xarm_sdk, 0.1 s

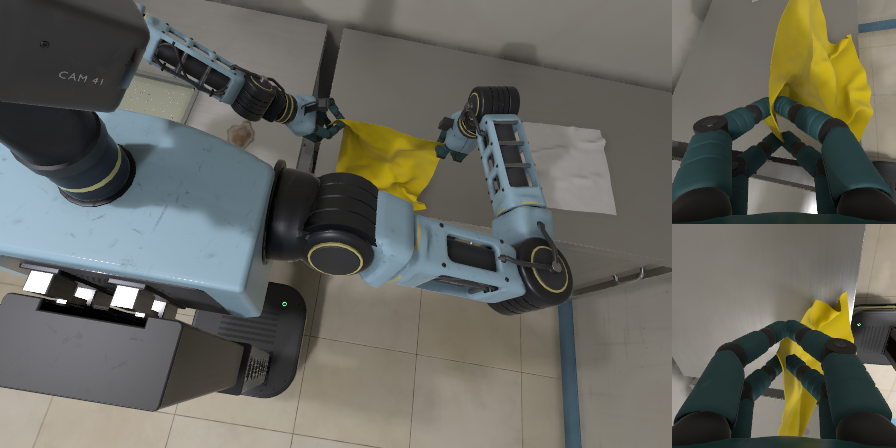R 431 -467 1092, 24 0 -97, -97 8 -24, 0, tips 18 -3 132, 19 7 134, -19 8 132, -19 -4 133. L 435 -202 1079, 31 -70 -64, -94 -13 -31, 0, tips 20 -2 130, 19 -14 130, -19 -7 131, -19 3 131. Camera -83 -220 1822, 36 -3 -93, 16 -98 9
right.set_servo_cartesian([431.1, -467.5, 1091.6, -166.1, 1.3, -94.6])
right.set_gripper_position(0)
right.move_thumb(18.4, -2.7, 131.7)
right.move_index(18.6, 6.6, 133.5)
right.move_middle(-18.6, 7.5, 132.2)
right.move_ring(-18.6, -4.2, 132.5)
left.set_servo_cartesian([434.8, -202.3, 1079.2, -154.5, -44.8, -100.7])
left.set_gripper_position(0)
left.move_thumb(19.8, -1.9, 129.6)
left.move_index(18.6, -13.8, 130.4)
left.move_middle(-18.6, -7.0, 131.3)
left.move_ring(-18.6, 2.7, 131.2)

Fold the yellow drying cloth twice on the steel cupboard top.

right.set_servo_cartesian([456.8, -470.2, 1072.8, -166.7, 1.3, -95.2])
right.move_thumb(18.5, 20.0, 117.7)
right.move_index(18.6, -28.3, 109.5)
right.move_middle(-18.6, -23.6, 110.7)
right.move_ring(-18.6, 28.6, 109.6)
left.set_servo_cartesian([461.4, -201.3, 1060.0, -152.8, -43.9, -101.6])
left.set_gripper_position(2)
left.move_thumb(18.6, -18.9, 117.9)
left.move_index(18.6, 15.2, 113.7)
left.move_middle(-18.6, 22.7, 111.1)
left.move_ring(-18.6, -26.1, 110.3)
